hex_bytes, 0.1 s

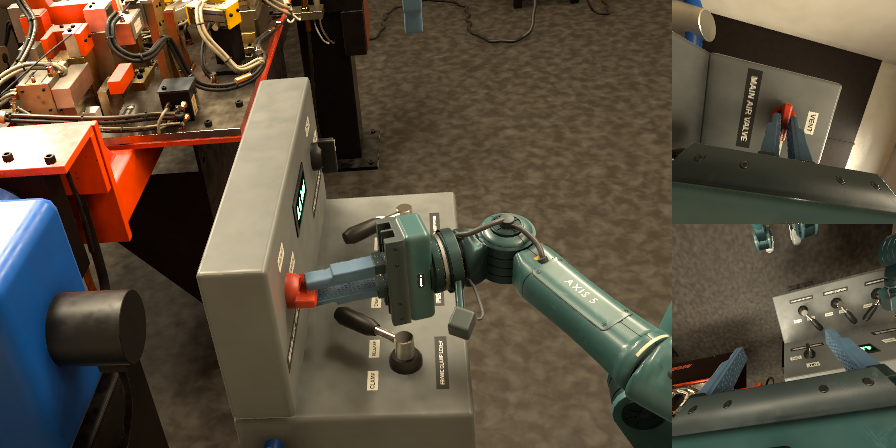R 54 374 1028, 0 100 0, -7 0 -100, 110. L -83 553 704, -98 0 -19, 0 -100 0, 11. Camera 1593, -6 56 83, 99 11 0

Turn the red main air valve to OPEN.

80080080080080080000080C8007F2800800800BF2
